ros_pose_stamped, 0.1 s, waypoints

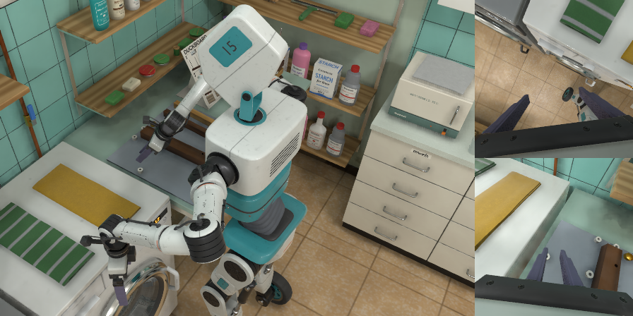R 525 49 884, 52 23 -82, 41 -91 0, 31. L 150 517 947, 0 0 -100, 64 -77 -1, 128. Base. Camera -519 990 2254, 38 -60 -71, -82 -57 5
right_pose: {position: {x: 0.5248, y: 0.0495, z: 0.8835}, orientation: {x: -0.934, y: -0.198, z: -0.290, w: 0.060}}
right_gripper: {position: 0.0314}
left_pose: {position: {x: 0.1496, y: 0.5174, z: 0.9469}, orientation: {x: -0.939, y: -0.343, z: 0.002, w: 0.003}}
left_gripper: {position: 0.1280}
base: {forward: 0.0000, left: 0.0000, turn_left: 0.000}

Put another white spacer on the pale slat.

right_pose: {position: {x: 0.5226, y: 0.0698, z: 0.8569}, orientation: {x: -0.928, y: -0.212, z: -0.300, w: 0.070}}
right_gripper: {position: 0.0309}
left_pose: {position: {x: 0.1495, y: 0.5173, z: 0.9469}, orientation: {x: -0.941, y: -0.338, z: 0.002, w: 0.002}}
